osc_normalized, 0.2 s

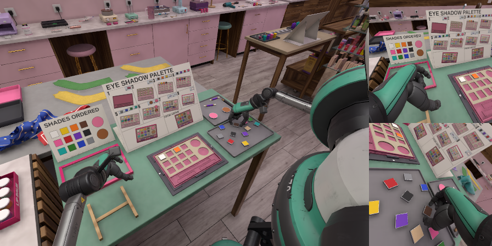R 326 -511 19, 0 0 -100, 97 24 0, 19, tips 15 23 124, 15 71 125, 7 43 74, -10 40 66, -22 39 60. L 539 31 107, -20 -53 -82, -94 35 0, 45, tips 15 -6 124, 15 -87 126, 6 -44 74, -10 -40 66, -22 -39 59. Base. Camera 171 262 658, 39 -65 -66, -85 -53 3

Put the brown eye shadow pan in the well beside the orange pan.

[-0.002, 0.002, 0.000, 0.000, 0.000, 0.000, 0.57, -0.003, -0.008, 0.000, 0.001, 0.006, 0.000, 0.000, 0.000, 0.000, 0.000, 0.000, 0.000, 0.000, 0.000, 0.000, 0.000, 0.000, 0.000, 0.000, 0.000, 0.000, 0.07, 0.000, 0.000, 0.000, 0.000, 0.000, 0.000, 0.000, 0.000, 0.000, 0.000, 0.000, 0.000, 0.000, 0.000, 0.000, 0.000, 0.000, 0.000]
